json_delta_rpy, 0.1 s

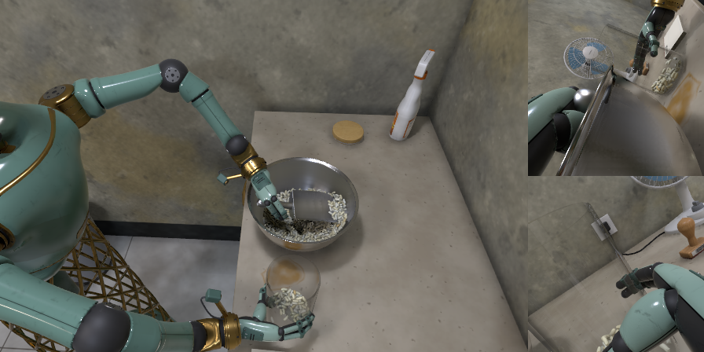R 560 -103 66, 58 79 -20, 81 -59 1, 81, tips 13 -18 99, 18 89 103, 4 88 106. L 538 96 86, 51 -25 -82, -33 83 -46, 0, tips 12 -45 100, 17 -33 102, 4 -40 104. Camera 522 -409 771, -3 68 -73, 100 5 0

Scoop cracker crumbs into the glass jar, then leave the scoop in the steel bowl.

{"right": {"grip": 0.98}}
